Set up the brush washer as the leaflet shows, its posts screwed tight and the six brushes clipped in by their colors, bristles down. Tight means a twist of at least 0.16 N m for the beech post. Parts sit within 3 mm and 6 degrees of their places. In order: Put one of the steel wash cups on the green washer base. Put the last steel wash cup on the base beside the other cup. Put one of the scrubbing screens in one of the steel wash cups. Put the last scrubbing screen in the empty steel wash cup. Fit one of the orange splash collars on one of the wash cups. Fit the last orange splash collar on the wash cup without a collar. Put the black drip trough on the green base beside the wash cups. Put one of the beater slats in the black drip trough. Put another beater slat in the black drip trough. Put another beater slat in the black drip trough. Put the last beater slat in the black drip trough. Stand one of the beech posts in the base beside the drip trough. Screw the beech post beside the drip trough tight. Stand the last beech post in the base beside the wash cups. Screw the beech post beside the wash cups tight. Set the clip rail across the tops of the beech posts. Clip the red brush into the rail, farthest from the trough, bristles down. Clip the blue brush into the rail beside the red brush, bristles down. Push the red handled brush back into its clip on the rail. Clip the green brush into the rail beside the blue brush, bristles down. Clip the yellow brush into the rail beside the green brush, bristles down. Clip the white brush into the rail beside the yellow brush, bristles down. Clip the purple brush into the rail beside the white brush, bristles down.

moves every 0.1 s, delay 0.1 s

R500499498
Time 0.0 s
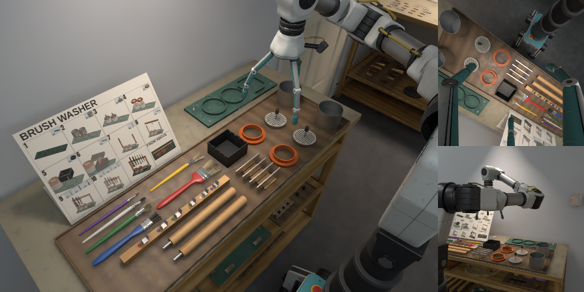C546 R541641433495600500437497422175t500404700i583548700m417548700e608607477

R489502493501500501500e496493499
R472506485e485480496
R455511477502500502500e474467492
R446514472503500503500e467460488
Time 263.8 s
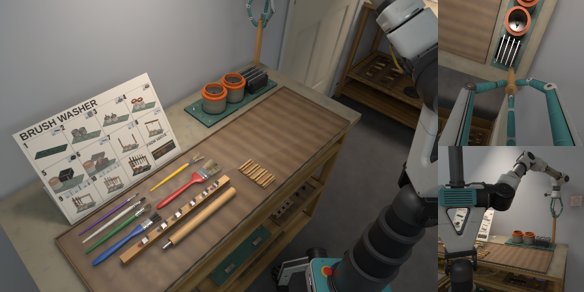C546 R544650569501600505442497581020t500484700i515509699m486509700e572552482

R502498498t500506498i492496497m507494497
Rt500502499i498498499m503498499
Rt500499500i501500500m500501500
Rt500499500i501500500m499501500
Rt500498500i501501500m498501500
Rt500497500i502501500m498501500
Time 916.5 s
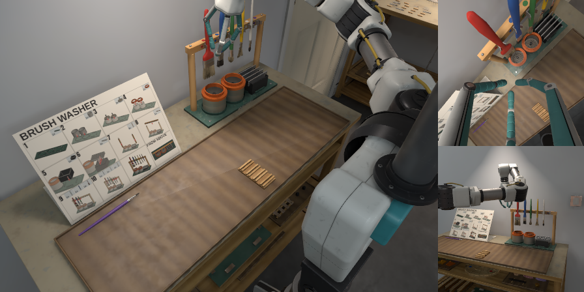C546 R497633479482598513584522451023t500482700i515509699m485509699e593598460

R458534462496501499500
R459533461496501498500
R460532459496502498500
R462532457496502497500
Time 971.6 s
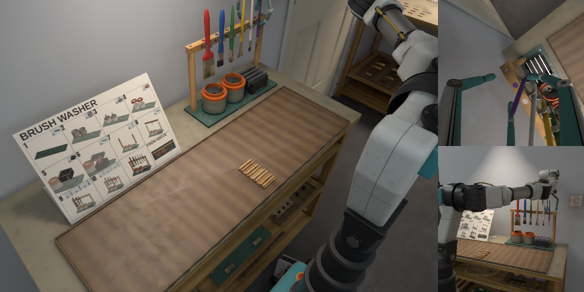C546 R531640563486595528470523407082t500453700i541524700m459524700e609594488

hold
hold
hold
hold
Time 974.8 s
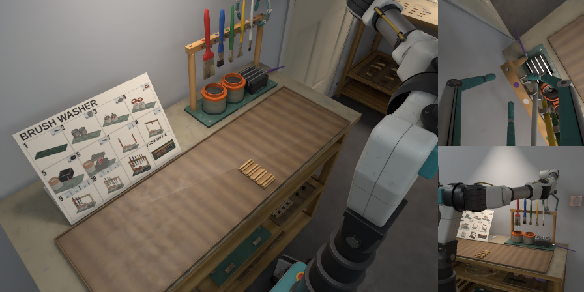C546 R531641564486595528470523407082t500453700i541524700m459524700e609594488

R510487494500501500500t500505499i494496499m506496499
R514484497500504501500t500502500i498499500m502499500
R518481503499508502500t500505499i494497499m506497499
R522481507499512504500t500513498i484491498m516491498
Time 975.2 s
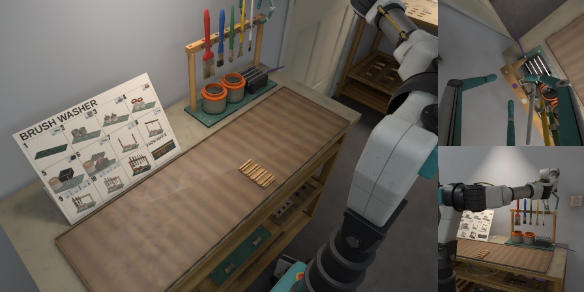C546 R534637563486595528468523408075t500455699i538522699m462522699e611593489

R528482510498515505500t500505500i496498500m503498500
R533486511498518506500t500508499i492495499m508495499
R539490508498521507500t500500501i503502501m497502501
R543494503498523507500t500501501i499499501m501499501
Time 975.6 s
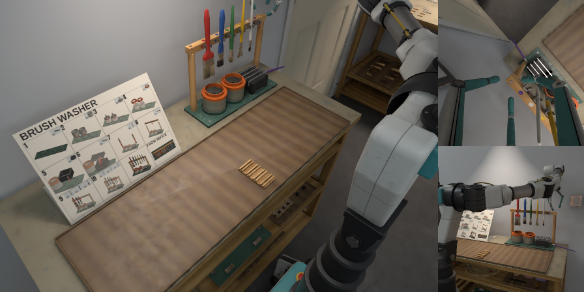C546 R543632567486595528452519414054t500465698i528516698m472516698e616591489

R543498497498523507500
R541502493498523507500t500506499i491495499m509495499
R536506489498524507500t500502500i499499500m502499500
R531508487498523507500t500505500i496498500m504498500
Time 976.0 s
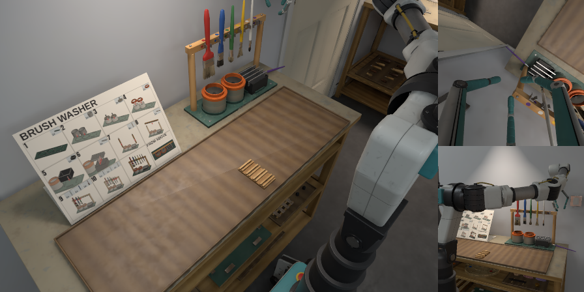C546 R557632568486594530430512429046t500468699i525514699m475514699e628593489

R525509487498521507500t500503501
R519509490498517505500t500504500
R512506493498512504500t500503499i496497499m505497499
Rt500511497i486492496m514492496
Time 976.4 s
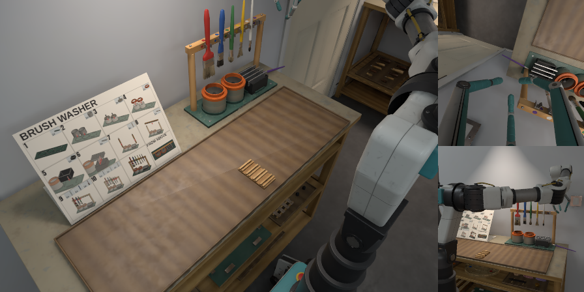C546 R565635565486594532416505447042t500472699i523514699m477513699e638597489

Rt500502500i498498500m503499500
Ri504503502m495503502
Rt500495502
hold
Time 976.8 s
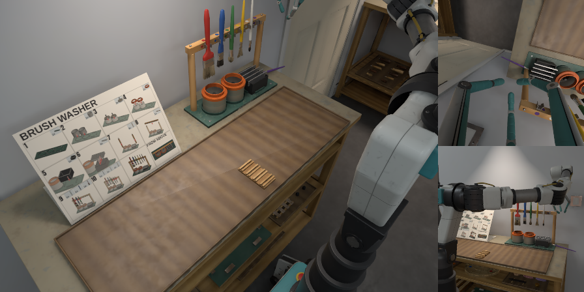C546 R566636564486594531414504450035t500475699i521512699m479512699e640598488

B500498500
B500494500
B500487500
B499479500
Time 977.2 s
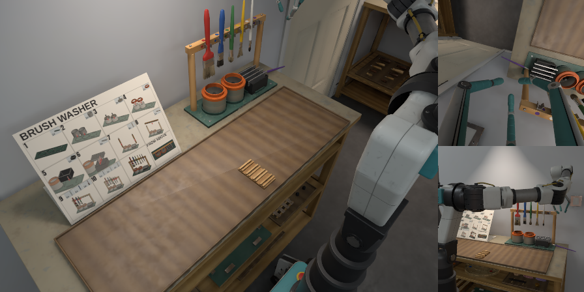C546 R566635565486594531414504450040t500474700i522513700m477513700e641598489

B499472500
R504500501500500500500 B499465501
B499460501
B499454500
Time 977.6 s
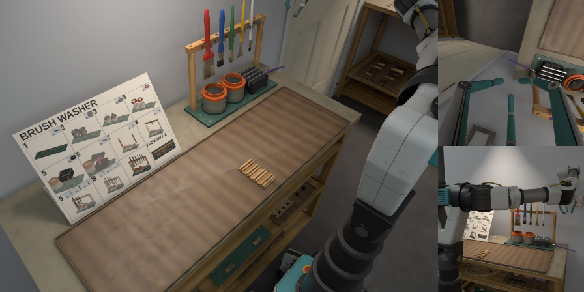C546 R575636573486594531414504450040t500474700i522513700m477513700e648598496

B499449500
R499498498 B499444500
B498441501
B498437500
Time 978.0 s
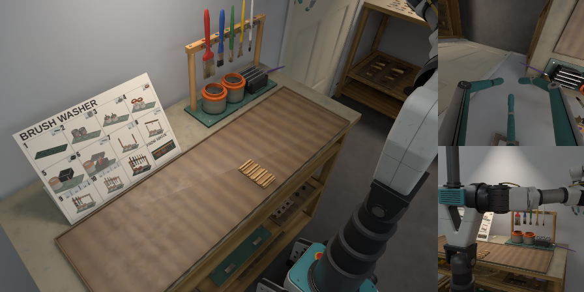C546 R591636589486594531414504450040t500474700i522513700m477513700e663598510

B498435500
B498433500
B498432501
B498431501
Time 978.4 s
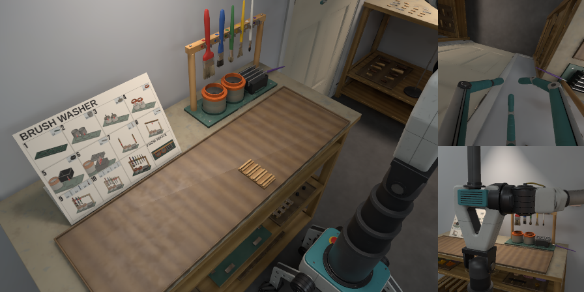C546 R610636607486594531414504450040t500474700i522513700m477513700e682598528

B498432500
B498434500
B498436500
B498439501
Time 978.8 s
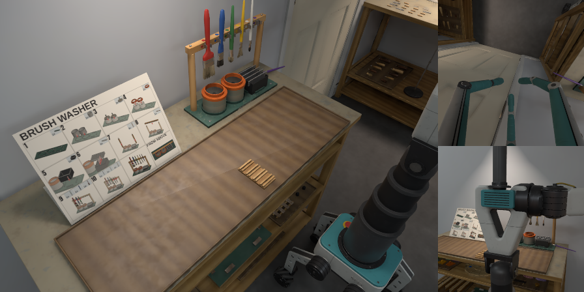C546 R630636626486594531414504449040t500474700i522513700m477513700e701598548

B499442501
B499446500
B499451500
B498457500
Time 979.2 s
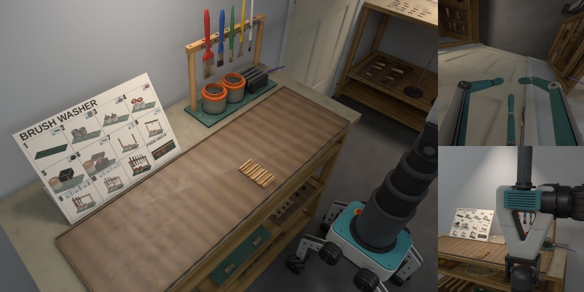C546 R646636642486594531414504449040t500474700i522513700m477513700e718598565

B499463500
B499470500
B500477500
B499484500
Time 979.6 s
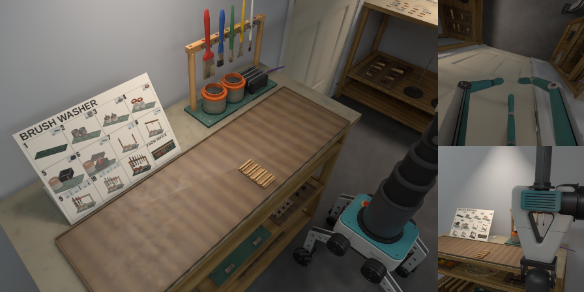C546 R657636652486594531414504449040t500474700i522513700m477513700e729597575

B500490500
hold
hold
hold
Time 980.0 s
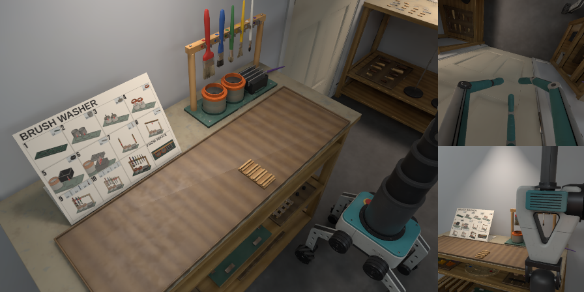C546 R659636655486594531414504449040t500474700i522513700m477513700e733597579

hold
hold
hold
hold
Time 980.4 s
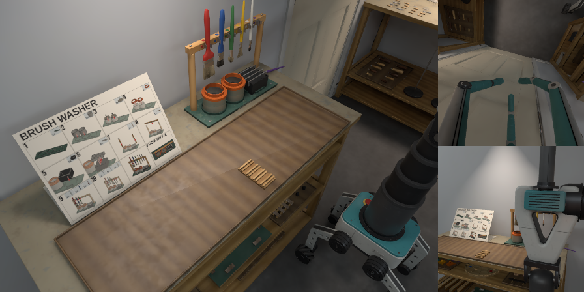C546 R658636654486594531414504449040t500474700i522513700m477513700e733597579

hold
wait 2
R500501498
R500505498e499509501
R500511498
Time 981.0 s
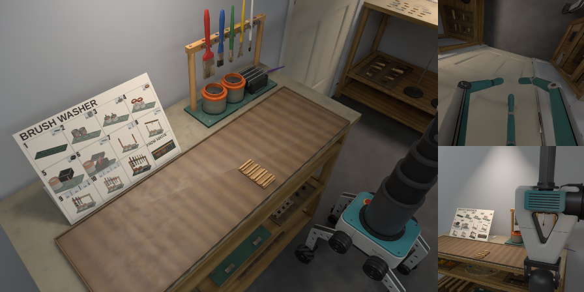C546 R659636654486594531414504449040t500474700i522513700m477513700e733598579

R500517499e498523502
R500522499e498527503
R500529498e498534504
R499533498e499537504
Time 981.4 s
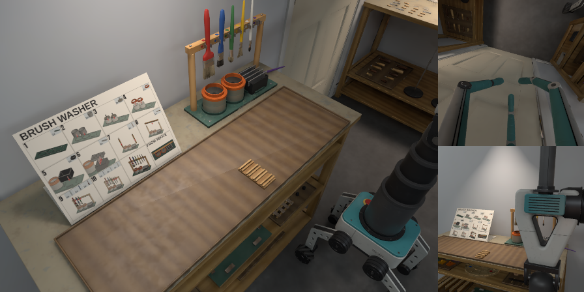C546 R659641655486594531414504449040t500474700i522513700m477513700e733603579

R499533499e499537504
R500530498500500500500e499535504
R500525498e499531504
R500525498e499530504
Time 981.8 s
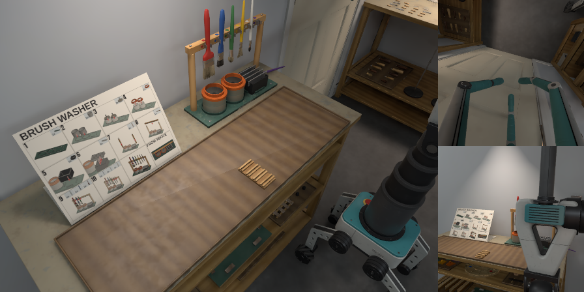C546 R658652655486594531414504449040t500474700i522513700m477513700e733615580

R500523499e499528504
R500524499e499528504
R500520498e498525505
R500522498500500499500e499528505
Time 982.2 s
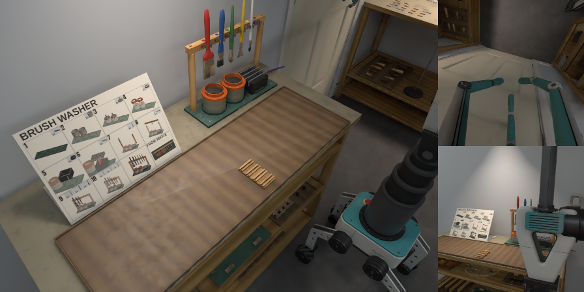C546 R658660655486594531414504449040t500474700i522513700m477513700e733624581

R500525498e499531505
R500527499e499533505
R500525499e500531505
R500525499e500531505
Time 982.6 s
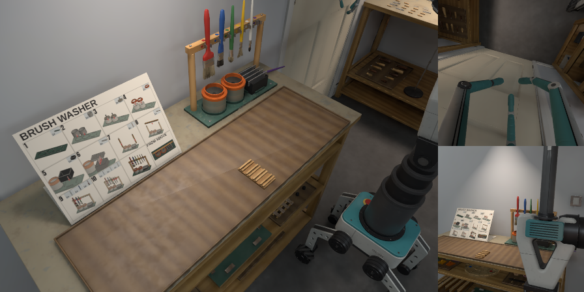C546 R658669655487594531414505449040t500474700i522513700m477513700e733633583

R499525498e500531505
R499525498499500500500e500531505
R500525498e500531506
R500526498e500533506
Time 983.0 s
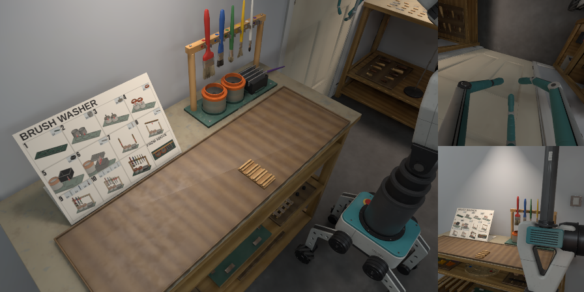C546 R658677655487594531414505449040t500474700i522513700m477513700e734642584

R500527499e501534506
R500528499e501535506
R500525498e501534506
R501524498e500534506
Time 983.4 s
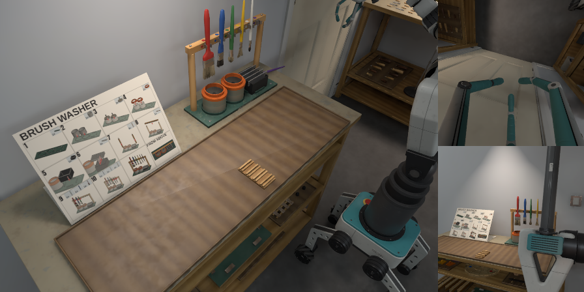C546 R658686655487594530414504449040t500474700i522513700m477513700e734653586

R500523498e500532506
R500523498e500533506
R500523498e501533506
R501521498501500500500e500534507
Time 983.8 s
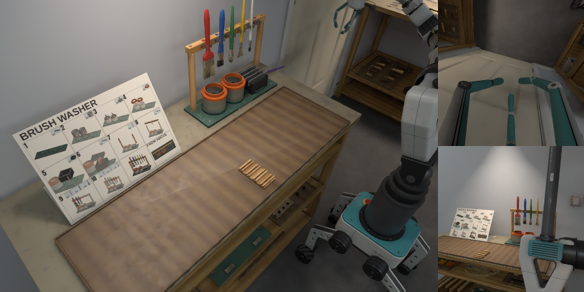C546 R658695655487594530414504449040t500474700i522513700m477513700e734663588

R501516498e499532507
R501510498
R501502498500500501500e499515503
hold
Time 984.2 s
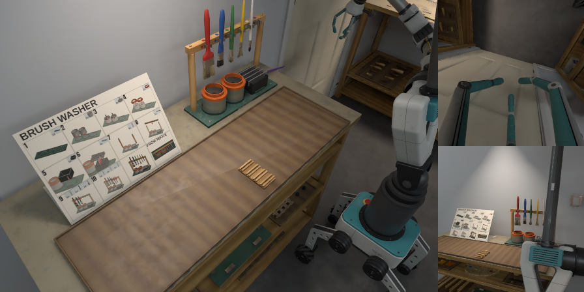C546 R658701655487594531414505449040t500474700i522513700m477513700e734673590

hold
R499500498500500500500
hold
hold
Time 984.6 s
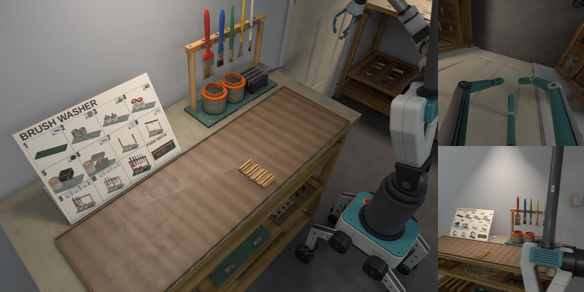C546 R659701654486594531414504449040t500474700i522513700m477513700e735674590

hold
R496501497498500502500m501500500
R492502494495500504500t500501500i500499500m501499500
R486503490491501507500
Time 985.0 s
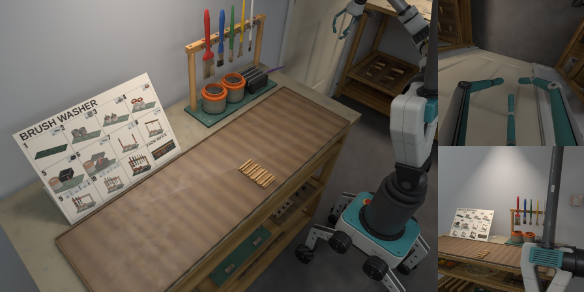C546 R658701654485594530414503449039t500474700i522513700m477513700e735674590

R482503487488501509500
R478504483485501511500
R475506480484501513500i499500500
R473507478482502515500
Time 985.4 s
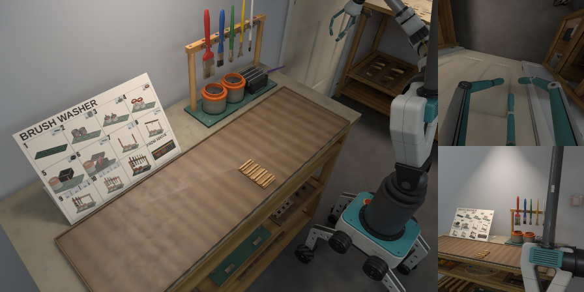C546 R652703649476596518414488451038t500475700i523513700m478513700e732676591

R472508478481502515500
R472508479481502515500
R471508480481501515500t500501500i499499500m502499500
R472509480481502515500m501500500
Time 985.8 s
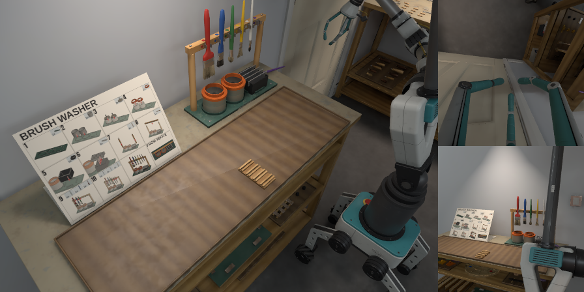C546 R642706642461592499417464458037t500475700i522513700m478513700e729680591

R472510480481502516500i498499500m502499500
R471512480481502515500i499500500m500500499
R471511479481502515500m500500499
R471510478481501515500m499500500
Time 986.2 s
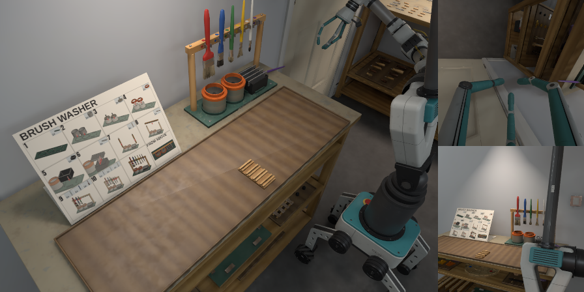C546 R632709634447582481424443469034t500476699i520512700m480512699e727685591

R472510477481502516500t500501500i499499500m500500501
R472510477482502516500i501500500
R472510477481502516500i501500500m501500500
R471510477481501515500i501500500
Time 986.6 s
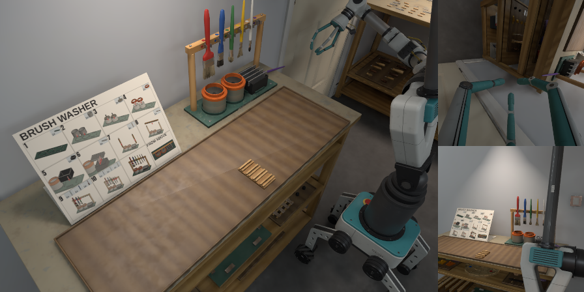C546 R622712627434567467434427484034t500477699i520511700m479512700e726694590

R472510478481501515500i499500500
R473509479481502515500
R474509479481502515500t500501500i498499500m501499500
R474509478481502516500i499500500
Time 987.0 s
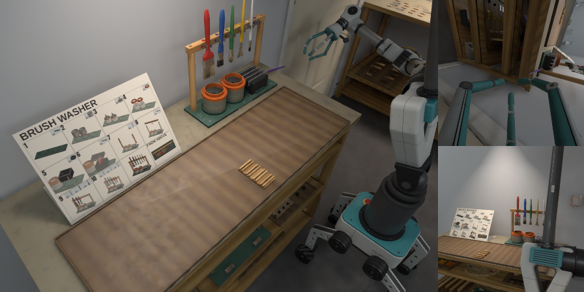C546 R613714619424547456447415502033t500477699i520512700m480512700e724703587

R474509478481502516500
R474508478481502516500
R475508479481502515500e480541480
R475507479481502515500i500499500
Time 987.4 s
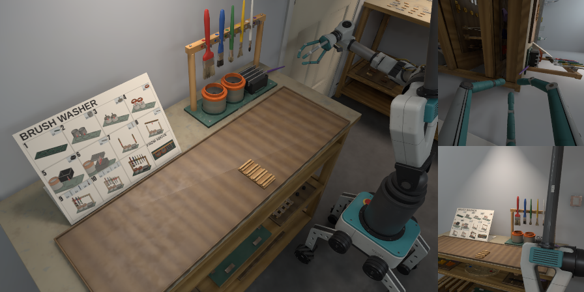C546 R604716612417523450462410522031t500478699i519512700m481511699e721715582

R476507480482502515500
R478505481483502514500
R480504482485501512500
R481502483489501509500
